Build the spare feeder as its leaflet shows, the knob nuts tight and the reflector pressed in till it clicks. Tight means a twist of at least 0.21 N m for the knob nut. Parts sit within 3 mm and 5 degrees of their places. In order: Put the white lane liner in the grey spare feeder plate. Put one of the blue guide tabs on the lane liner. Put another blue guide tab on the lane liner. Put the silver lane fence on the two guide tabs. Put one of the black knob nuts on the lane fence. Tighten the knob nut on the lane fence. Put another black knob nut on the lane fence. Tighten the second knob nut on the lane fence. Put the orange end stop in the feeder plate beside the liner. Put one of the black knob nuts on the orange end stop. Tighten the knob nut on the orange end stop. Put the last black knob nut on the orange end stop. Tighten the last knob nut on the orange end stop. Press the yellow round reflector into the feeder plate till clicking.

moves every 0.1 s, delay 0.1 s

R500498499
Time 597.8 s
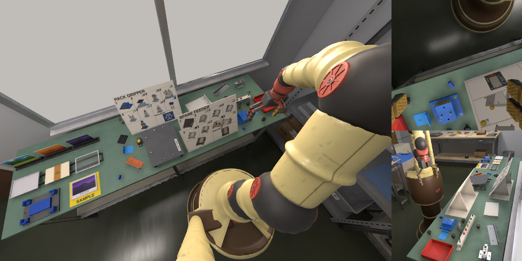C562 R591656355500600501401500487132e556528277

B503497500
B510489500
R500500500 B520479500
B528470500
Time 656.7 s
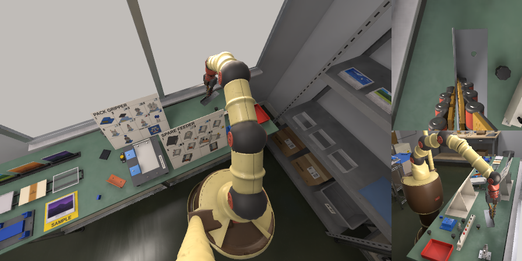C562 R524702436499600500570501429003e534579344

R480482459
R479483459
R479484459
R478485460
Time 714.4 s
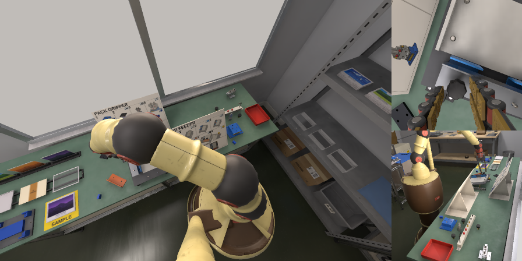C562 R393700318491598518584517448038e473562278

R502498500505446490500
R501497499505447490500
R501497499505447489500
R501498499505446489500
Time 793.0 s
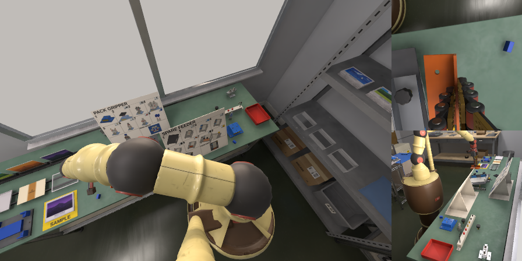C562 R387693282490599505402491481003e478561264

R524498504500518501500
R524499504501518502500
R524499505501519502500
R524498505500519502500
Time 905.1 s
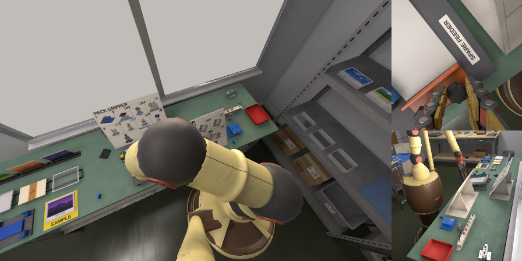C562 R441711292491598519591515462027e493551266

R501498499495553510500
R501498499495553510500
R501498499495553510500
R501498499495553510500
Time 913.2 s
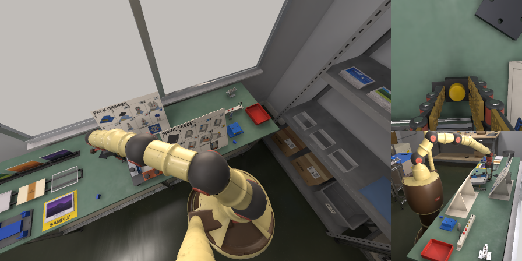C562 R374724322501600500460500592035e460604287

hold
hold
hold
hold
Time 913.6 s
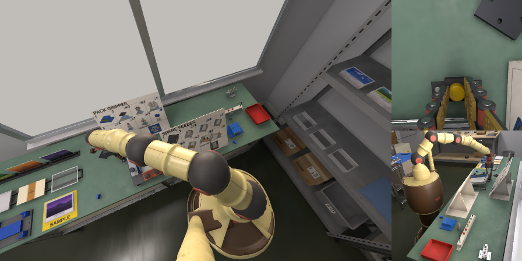C562 R374724322501600500460500592022e460604287

R501498499
hold
hold
R501494499
R501491499
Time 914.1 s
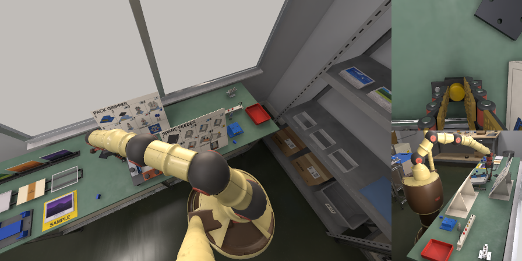C562 R374724322501600500460501592022e460604287

R501486500
R502483500
R502479499
R501476498
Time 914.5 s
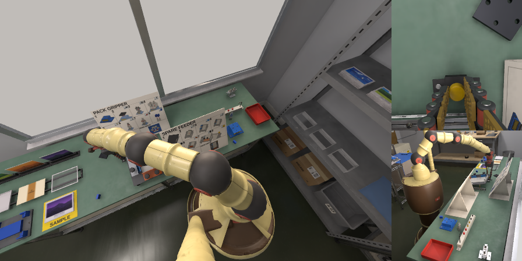C562 R374717323501600500460500592022e461600287

R502471499
R503467500
R503464500
R502461500500501500500
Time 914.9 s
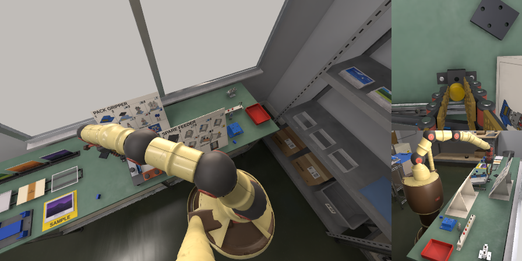C562 R374707323501600500460500592022e464592286

R501458500501503501500
R504458501503505502500
R512463504503505502500
R521470507503505501500
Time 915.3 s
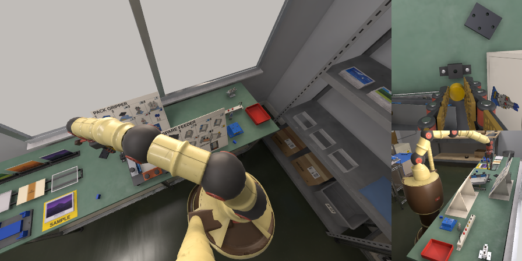C562 R375690323498600503465497594022e470581284

R530483511503506501500
R535494512503506502500
R539501512503506502500
R539501513504505501500
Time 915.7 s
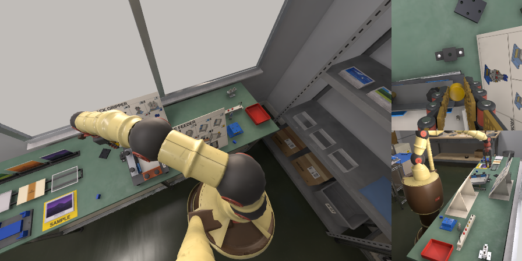C562 R388685328496600507473492596022e480571283

R538502512504505501500
R537502511503506501500
R537502510503506501500
R537502511503506502500
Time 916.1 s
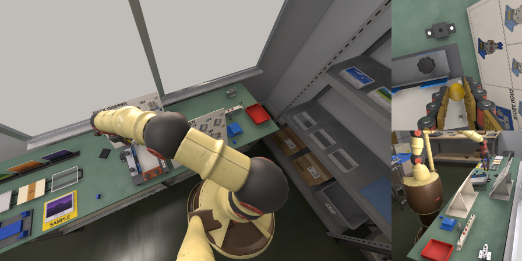C562 R403687333494599512481487597022e490566282

R538503511504506502500
R538502510503505501500
R535501510503504501500
R532500510502503501500
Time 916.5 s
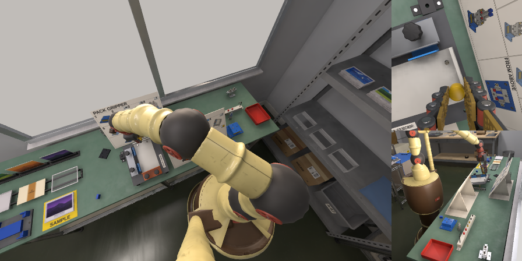C562 R420688339492598518490481598022e499561281

R529502510
R526504509
R520510508
R513514507
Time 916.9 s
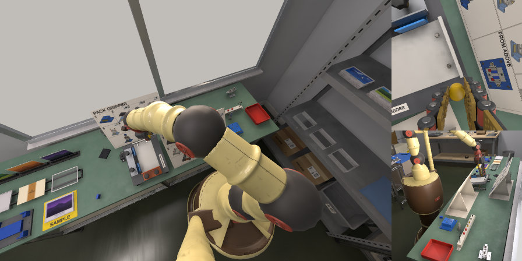C562 R429690342492598519491481598022e504560281

R506516506
R501515504
R500513502
R500510500
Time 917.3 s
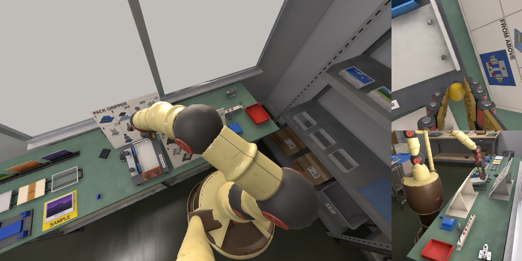C562 R431698345492598518491481598022e502564284

R501506500
R500504500
hold
hold
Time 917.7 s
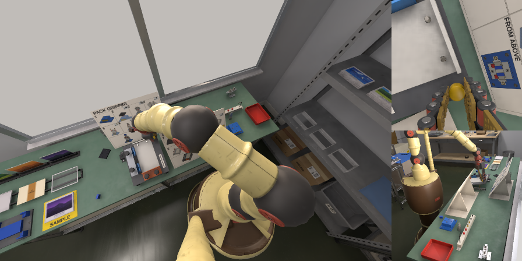C562 R431701345492598519491481598022e501565285

hold
hold
R502499499
R502500499
R501501498
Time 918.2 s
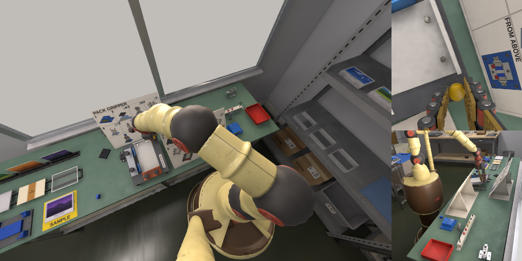C562 R431702345492598519491481598022e501565285

hold
R501499499
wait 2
R502499499
R502500499
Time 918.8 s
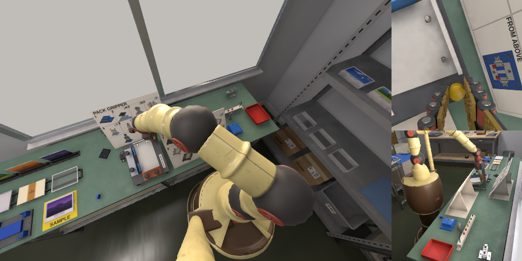C562 R431702345492598519491481598022e501566285

R502501500
R502502500
R502502500
R501502499
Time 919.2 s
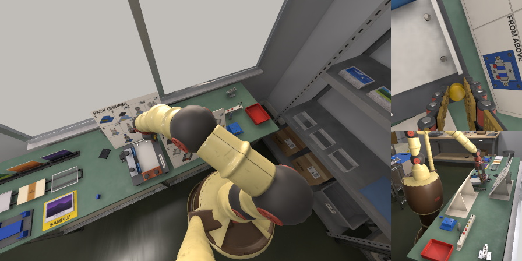C562 R431704345492598519491481598022e500566286

R501502499
R501502500
R502501499
Re503514498
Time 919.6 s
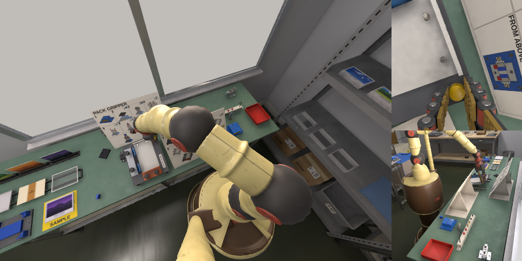C562 R431705346492598519491481598022e500567286

R502499499
hold
Re499509501
hold
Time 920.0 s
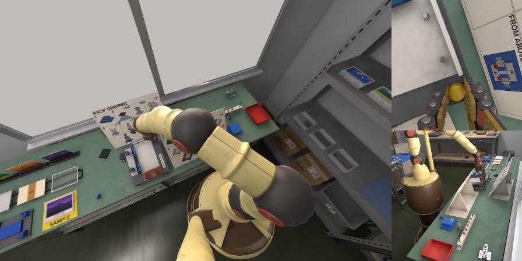C562 R431705346492598519491481598022e501569285

hold
R502500499
hold
R501501499
hold
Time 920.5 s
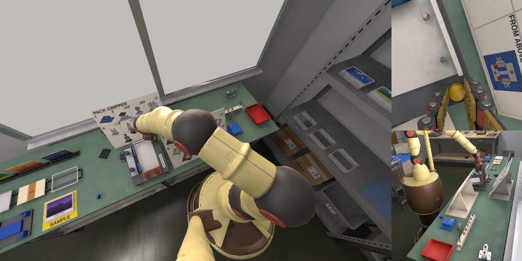C562 R431705346492598519491481598022e501569285

R502502500
R502502500
R502503500
R502504500
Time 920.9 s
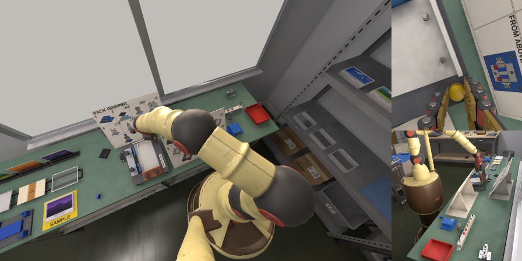C562 R430705346492598519491481598022e501569286

hold
R501504500
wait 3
R502503500
R502502500
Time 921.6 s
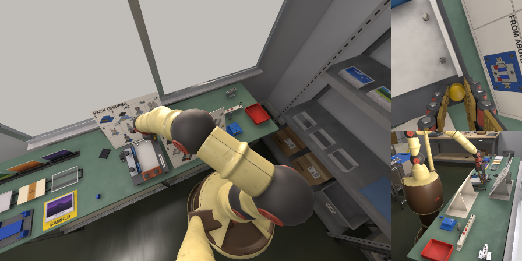C562 R430705346492598519491481598022e500570286

R502501500
R502500500
R502499500
R502498499
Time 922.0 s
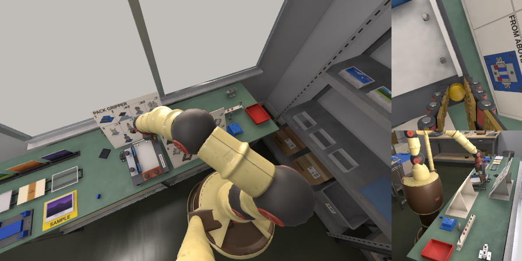C562 R431705346492598518491481598022e501569286

hold
R502497499
hold
hold
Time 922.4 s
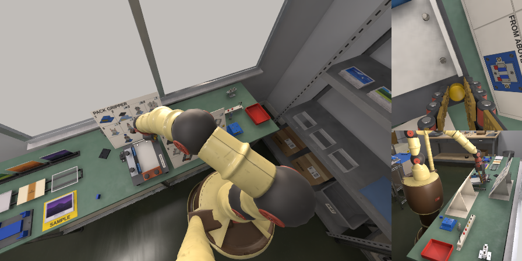C562 R431705346492598519491481598022e501569285

R502497500500500500514
R502497500500500500510
hold
hold
hold
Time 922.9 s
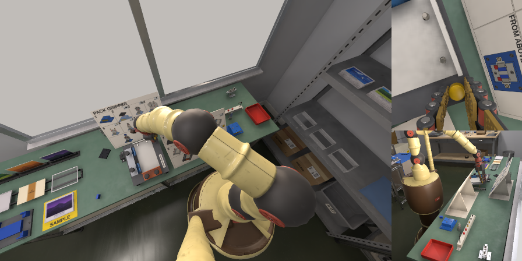C562 R431705346492598518491481598029e501569285

R500498499
hold
hold
hold
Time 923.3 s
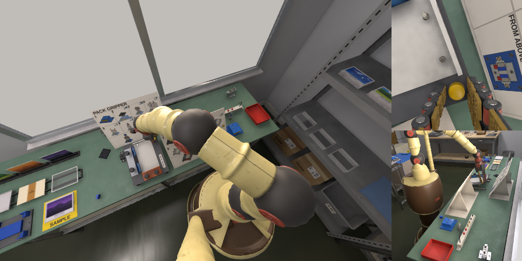C562 R431705346492598518491481598032e501569285

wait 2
R501494499
R501490498
R502484496
R503480495
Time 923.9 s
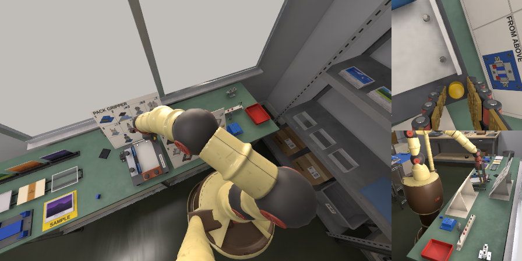C562 R431702345492598519491481598032e503567284

R503475493
R500473491
R492472486
R484474480500499499500
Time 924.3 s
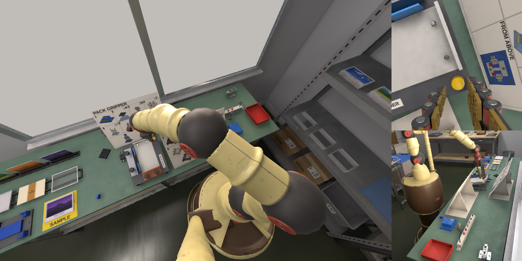C562 R430691341492598519491480598032e505562280

R479477478500498499500
R477479478500496499521
R480480476500495499500
R483479474500494499540
